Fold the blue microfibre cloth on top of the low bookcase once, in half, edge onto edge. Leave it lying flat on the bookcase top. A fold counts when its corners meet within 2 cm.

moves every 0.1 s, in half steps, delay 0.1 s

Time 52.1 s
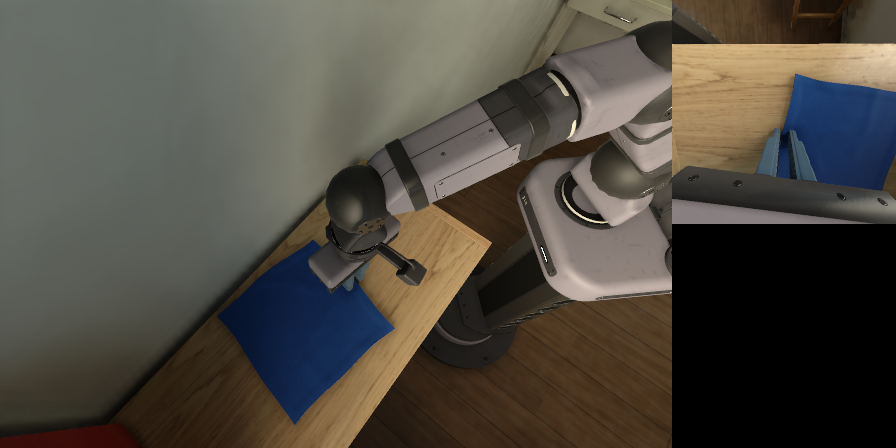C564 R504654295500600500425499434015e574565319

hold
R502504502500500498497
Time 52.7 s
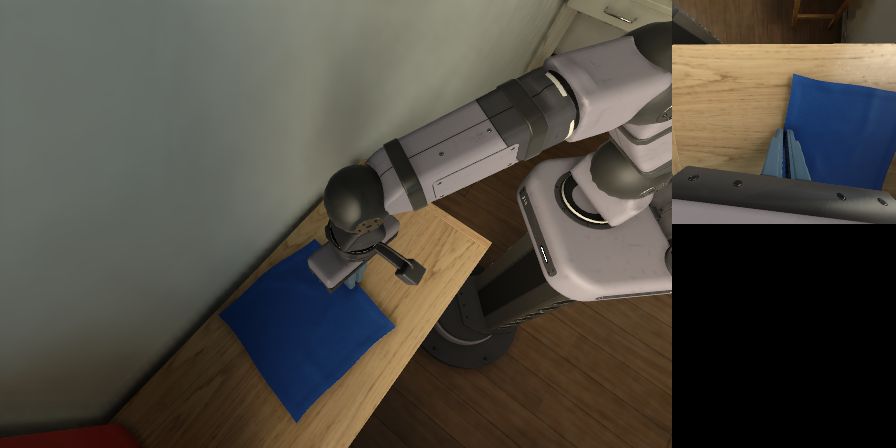C564 R504654295499600500425499434006e575565319

R502506500500500498500
R500502500
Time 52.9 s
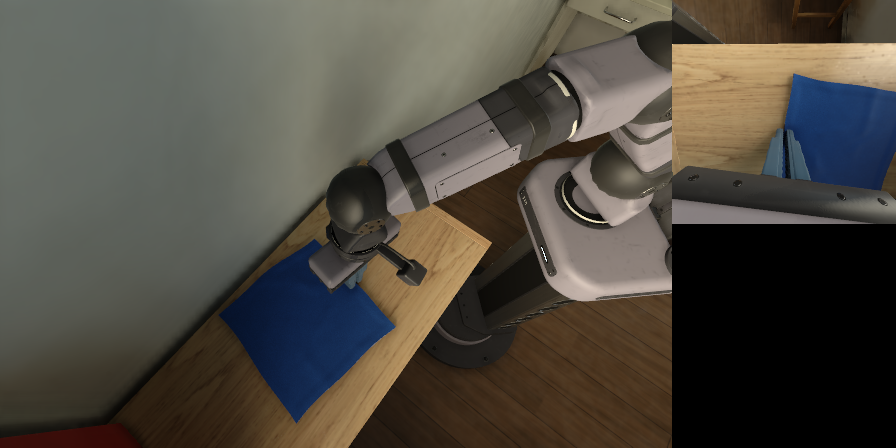C564 R504654295499600500425499434006e575565319

R498490500
R496476497
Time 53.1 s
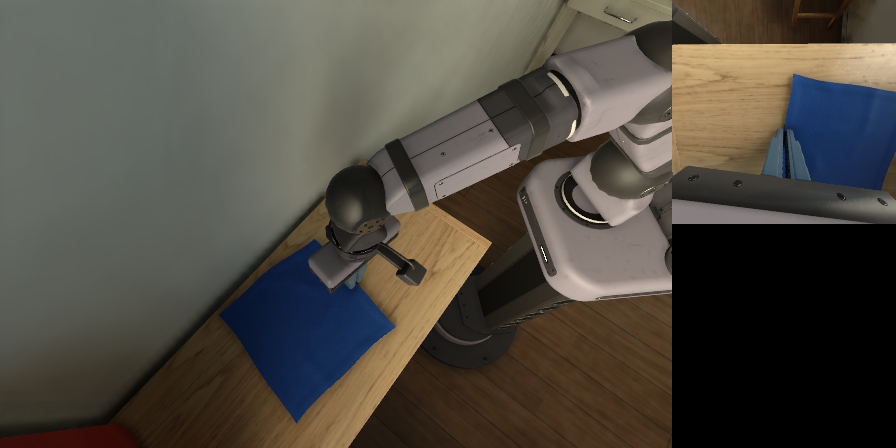C564 R504653295500600500425500434004e574565319

R493464493500500500497
R490460490
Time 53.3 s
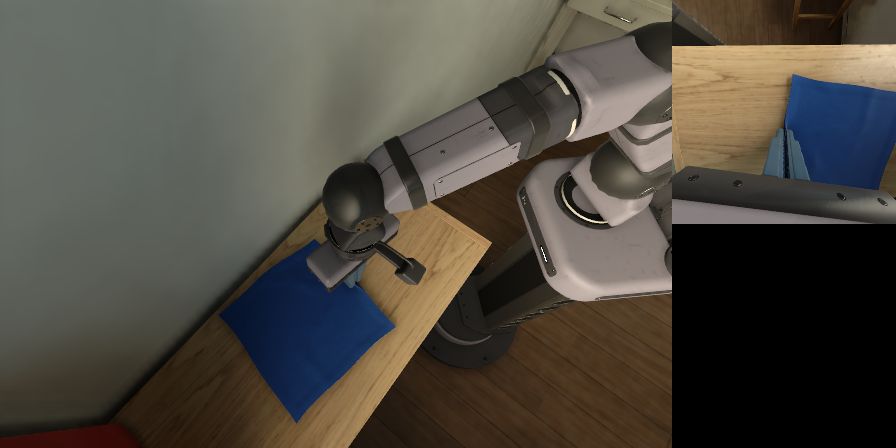C564 R503650295500600500425500434004e574565319

R483464484
R476472479
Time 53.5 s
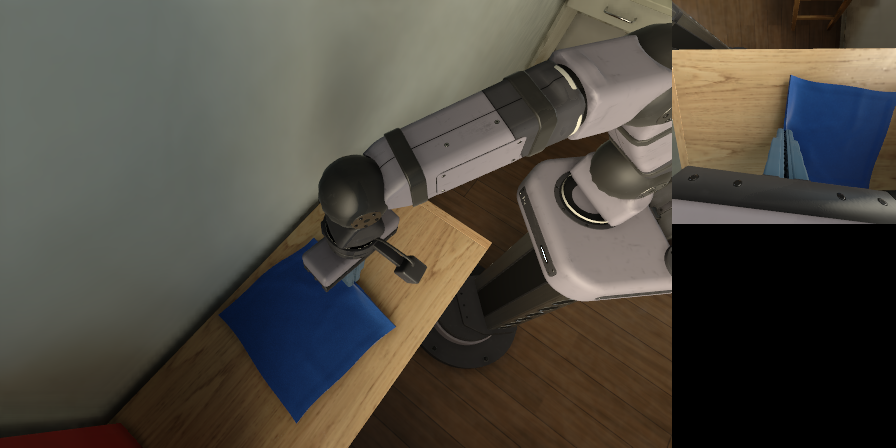C564 R502645294500600500425500434003e573566318

R471480474
R471486474500500500508
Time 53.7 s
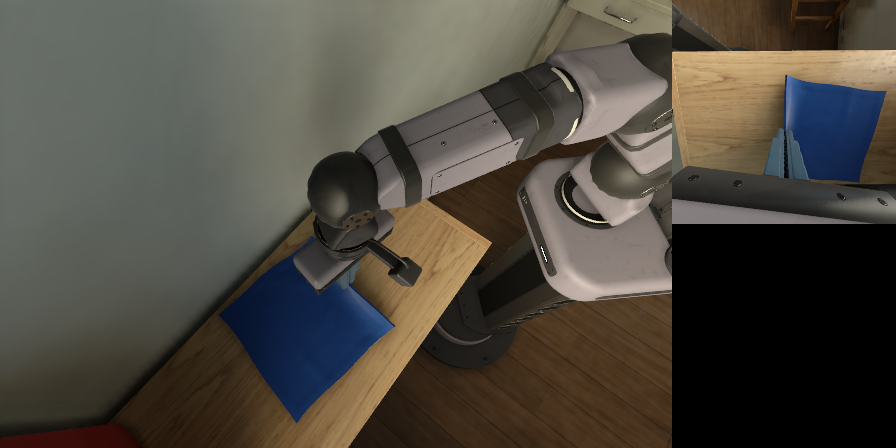C564 R498642290500600500425500434003e570569316

R474492476
R480496479
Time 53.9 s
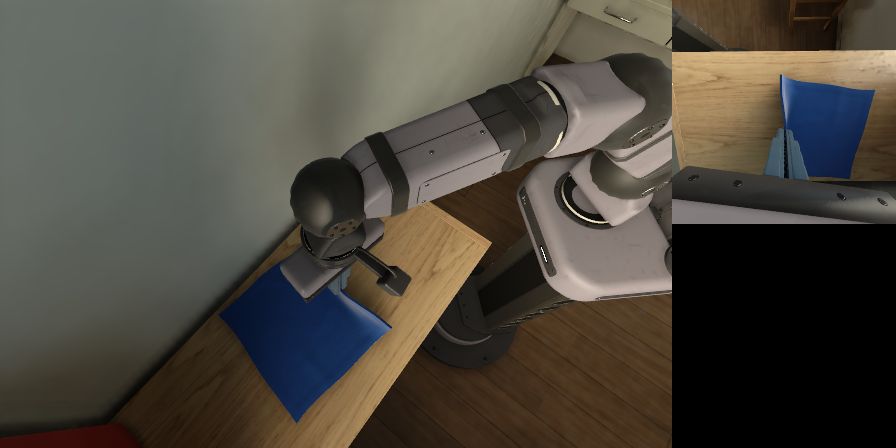C564 R496641288500600500425500434003e567573314

R488498487
hold
